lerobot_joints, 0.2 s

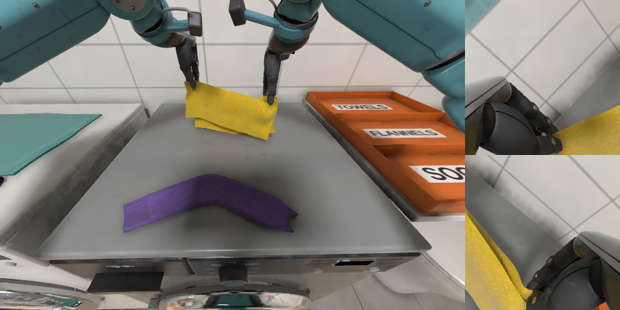R joints 133 19 -73 81 70 -102 64, 661 -88 123, -2 0 -100, 99 -13 -2, 2, tips 12 34 125, 22 49 125, 5 52 127. L joints 133 28 -76 89 62 -81 54, 707 100 149, 29 -4 -96, -95 12 -29, 0, tips 18 -36 125, 22 -50 126, 3 -45 124. Torso joints 53. Base. Head 0 40. Camera 284 0 257, 76 0 -65, 0 -100 0
{"right_j1.pos": 132.5, "right_j2.pos": 18.8, "right_j3.pos": -72.9, "right_j4.pos": 81.0, "right_j5.pos": 69.8, "right_j6.pos": -102.1, "right_j7.pos": 63.9, "right_grip.pos": 2, "right_thumb_x.pos": 11.7, "right_thumb_y.pos": 34.2, "right_thumb_z.pos": 125.0, "right_index_x.pos": 21.7, "right_index_y.pos": 48.9, "right_index_z.pos": 124.7, "right_middle_x.pos": 5.3, "right_middle_y.pos": 52.5, "right_middle_z.pos": 127.2, "left_j1.pos": 132.6, "left_j2.pos": 28.0, "left_j3.pos": -75.8, "left_j4.pos": 89.4, "left_j5.pos": 62.2, "left_j6.pos": -81.2, "left_j7.pos": 54.1, "left_grip.pos": 0, "left_thumb_x.pos": 17.8, "left_thumb_y.pos": -35.7, "left_thumb_z.pos": 124.8, "left_index_x.pos": 21.7, "left_index_y.pos": -50.5, "left_index_z.pos": 125.7, "left_middle_x.pos": 3.4, "left_middle_y.pos": -45.4, "left_middle_z.pos": 123.8, "t1.pos": 53.3, "forward.pos": 0.0, "left.pos": 0.0, "turn_left.pos": 0.0, "pan.pos": 0.0, "tilt.pos": 40.2}

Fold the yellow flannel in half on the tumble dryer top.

{"right_j1.pos": 131.8, "right_j2.pos": 18.7, "right_j3.pos": -73.4, "right_j4.pos": 78.2, "right_j5.pos": 71.5, "right_j6.pos": -100.7, "right_j7.pos": 60.9, "right_grip.pos": 0, "right_thumb_x.pos": 19.4, "right_thumb_y.pos": 71.7, "right_thumb_z.pos": 107.6, "right_index_x.pos": 18.6, "right_index_y.pos": 30.0, "right_index_z.pos": 114.6, "right_middle_x.pos": 5.1, "right_middle_y.pos": 37.4, "right_middle_z.pos": 119.2, "left_j1.pos": 131.4, "left_j2.pos": 29.2, "left_j3.pos": -76.4, "left_j4.pos": 92.5, "left_j5.pos": 60.1, "left_j6.pos": -80.9, "left_j7.pos": 56.5, "left_grip.pos": 0, "left_thumb_x.pos": 20.0, "left_thumb_y.pos": -71.5, "left_thumb_z.pos": 107.4, "left_index_x.pos": 17.8, "left_index_y.pos": -25.9, "left_index_z.pos": 112.9, "left_middle_x.pos": 5.3, "left_middle_y.pos": -37.7, "left_middle_z.pos": 119.0, "t1.pos": 53.1, "forward.pos": 0.0, "left.pos": 0.1, "turn_left.pos": 0.0, "pan.pos": 0.1, "tilt.pos": 40.1}
